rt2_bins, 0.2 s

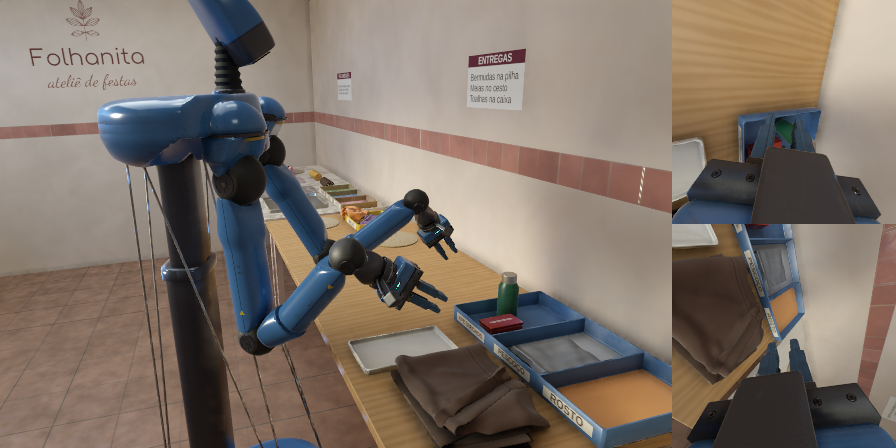R 491 -295 275, 84 12 -53, 52 8 85, 18. L 633 199 207, 51 28 -81, 81 15 56, 26. Base. Camera 287 -1221 720, 0 96 -28, 100 -1 -4

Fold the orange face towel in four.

0 128 128 128 128 128 128 205 128 128 128 128 128 128 185 114 165 141
